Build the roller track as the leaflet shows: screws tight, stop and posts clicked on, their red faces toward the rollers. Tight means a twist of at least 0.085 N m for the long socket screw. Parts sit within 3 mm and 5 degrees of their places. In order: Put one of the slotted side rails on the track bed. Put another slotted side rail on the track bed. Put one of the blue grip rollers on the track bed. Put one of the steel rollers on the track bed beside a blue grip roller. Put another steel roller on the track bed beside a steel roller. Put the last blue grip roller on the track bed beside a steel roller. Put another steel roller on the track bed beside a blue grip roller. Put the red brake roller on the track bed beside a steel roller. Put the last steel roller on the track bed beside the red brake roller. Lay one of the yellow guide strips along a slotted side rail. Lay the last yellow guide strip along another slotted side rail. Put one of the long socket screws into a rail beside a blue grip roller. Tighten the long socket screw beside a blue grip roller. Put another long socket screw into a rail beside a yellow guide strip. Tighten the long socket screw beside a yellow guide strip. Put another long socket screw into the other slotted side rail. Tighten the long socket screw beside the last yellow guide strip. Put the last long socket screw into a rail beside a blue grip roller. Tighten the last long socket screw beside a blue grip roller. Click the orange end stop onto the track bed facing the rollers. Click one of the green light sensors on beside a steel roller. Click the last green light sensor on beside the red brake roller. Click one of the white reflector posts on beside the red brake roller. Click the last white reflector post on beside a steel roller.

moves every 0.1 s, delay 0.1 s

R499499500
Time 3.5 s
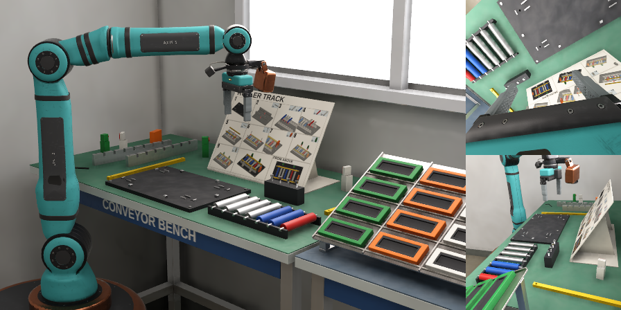C514 R500611798500600500452500588110

R494502508
R487506519
R476512536500498500500
R466518551500496500480
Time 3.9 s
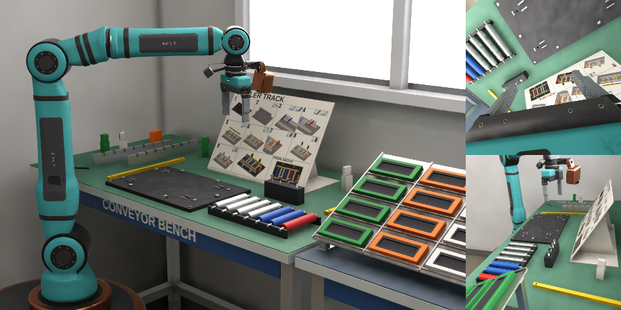C514 R498612801500600500452500588110

R459523562500495500500
R456525567500494500471
R455525568501494499500
R455526568501493500465
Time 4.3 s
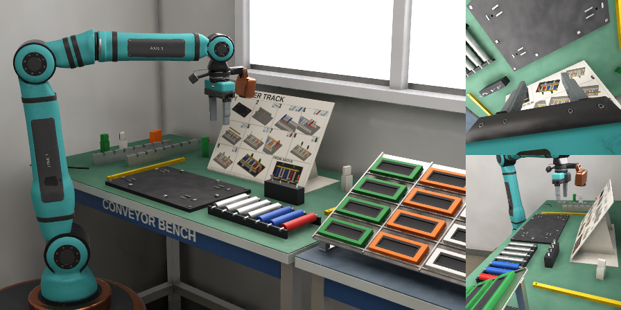C514 R485620821500600499446501584061

R455526568501493500500
R456526568501493500500
R456526568501493500500
R455525568501493500500
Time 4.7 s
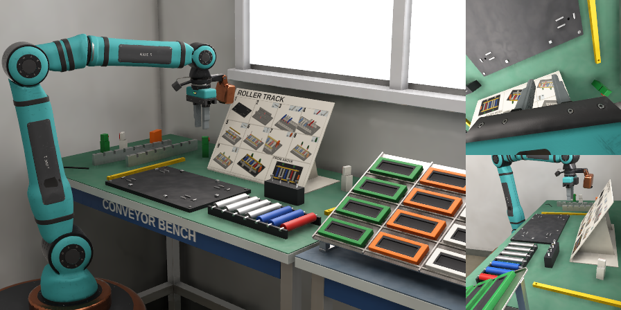C514 R471628842500600499440501580034

R455525569501493500500
R455526569501493501500
R456526568502494501500
R456526568502494501500
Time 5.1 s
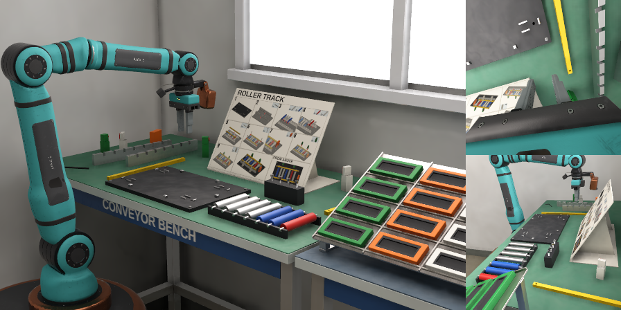C514 R454639868501600499433501574034

R456526567502494500500
R457527566501494500500
R462526557501495501500
R471522545
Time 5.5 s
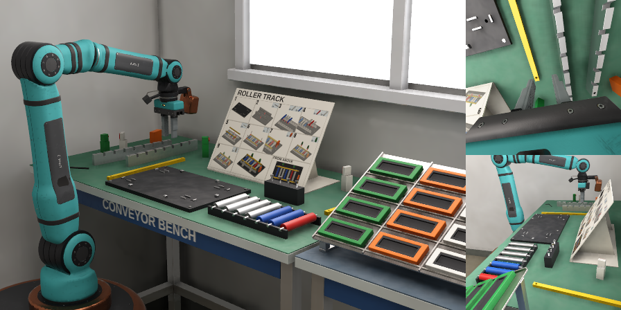C514 R439648890501600499428501569034

R481516528
R491508514
R496502505501500500500
hold
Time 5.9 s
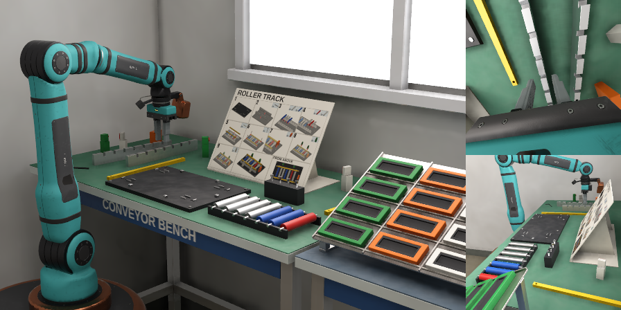C514 R433653900500600500427500568034

hold
R500499499
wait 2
R500498498
hold
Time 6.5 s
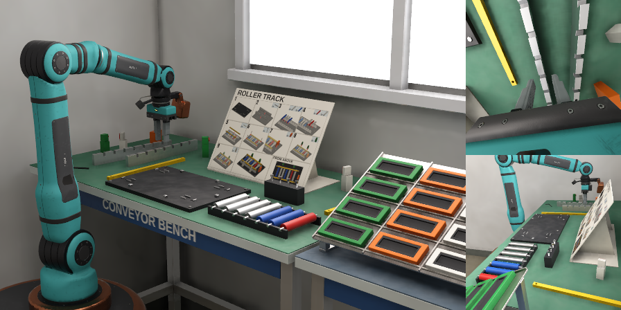C514 R432654900500600500427500568034

hold
hold
R500501499
R500511499
R501523498
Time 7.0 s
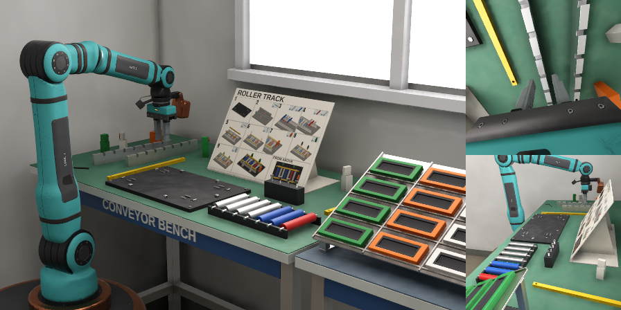C514 R433653900500600500427500568034

R501531498
R500532498
R499521499
R499511499
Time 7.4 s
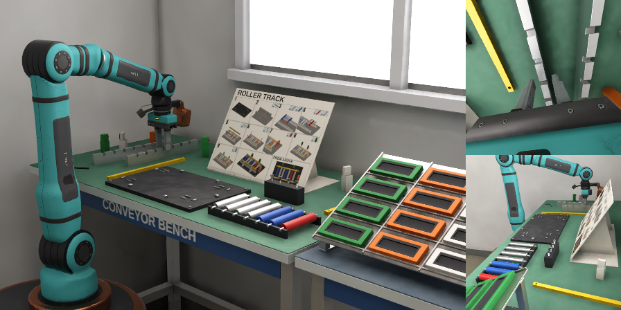C514 R433663899500600500427500568034

hold
hold
hold
R500499499500500500466
hold
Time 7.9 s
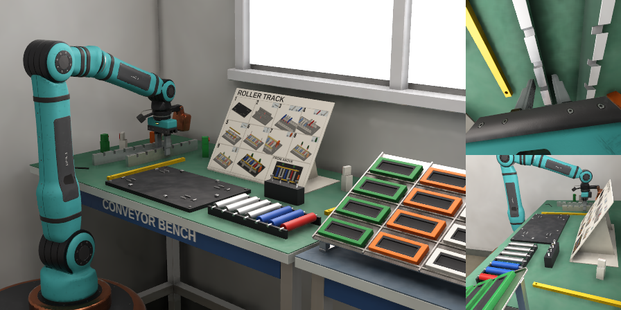C514 R433666899500600500427500568034

hold
hold
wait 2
R500490497
R502482491500498500500
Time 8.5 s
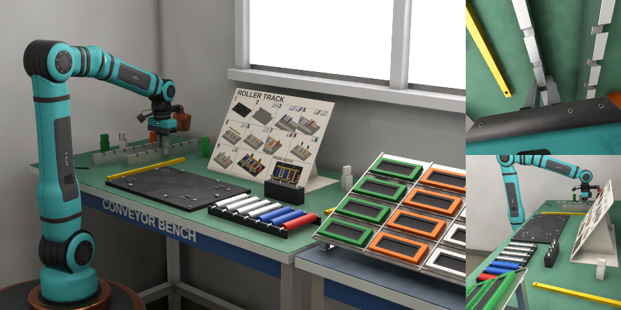C514 R433666899500600500427500568014

R508475475500491500500
R514474456500481500500
R520475439500470500500
R524479429500462500500
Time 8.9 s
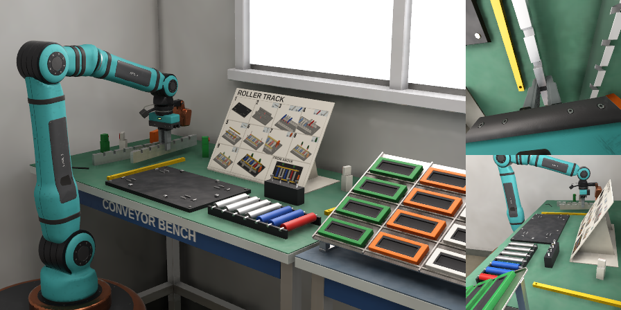C514 R436659890500600500418500557014

R525483424500457499500
R526487422500455499500
R526490422499455499500
R526493421499455500500
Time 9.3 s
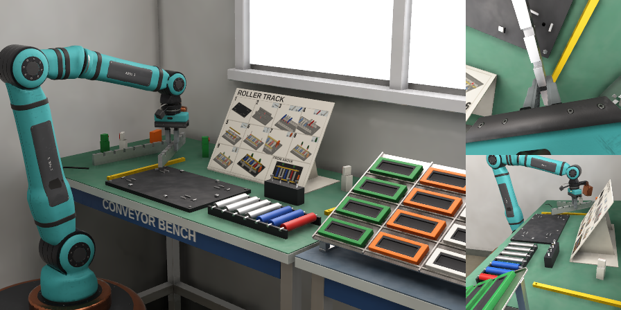C514 R446654865500600501400500509014

R526497421499455500500
R526499421499455499500
R526502423499456499500
R525506427498460499500
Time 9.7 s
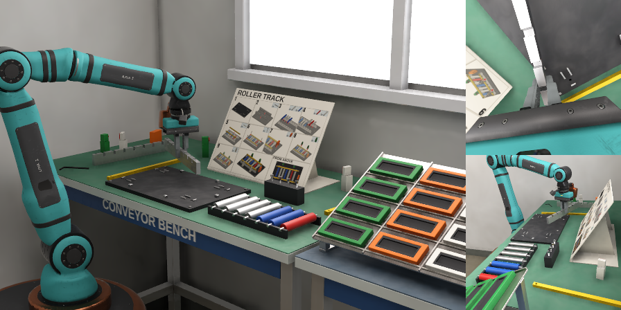C514 R455653839500600502410501456014

R520509440498472499500
R514512457498484499500
R507509476
R503504489499498500500
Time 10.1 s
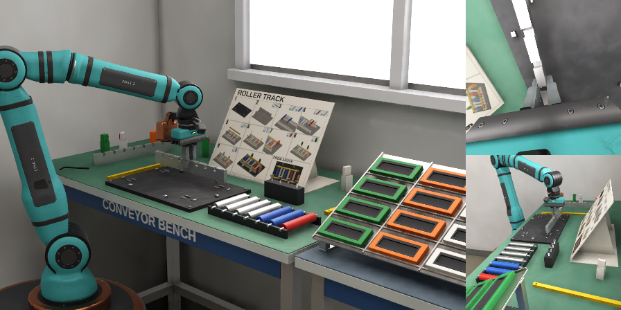C514 R462657820500600501429501429014

hold
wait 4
R499498500
R498498501
hold
